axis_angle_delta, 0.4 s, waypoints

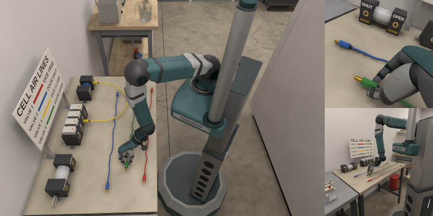R 270 396 27, -21 35 -91, 88 48 -2, 4, tips 15 32 124, 16 59 125, 6 44 68. Base. Camera -170 784 1107, 33 -57 -75, -86 -52 1

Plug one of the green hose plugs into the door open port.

position: 1.7 1.0 5.0; rotation: 0.11 0.62 -0.78 13.6; gripper: 0.0; thumb: 0.1 1.2 -0.3; index: 0.2 -1.1 -0.4; middle: 0.0 0.0 -0.4
base: 0.0 0.0 0.0
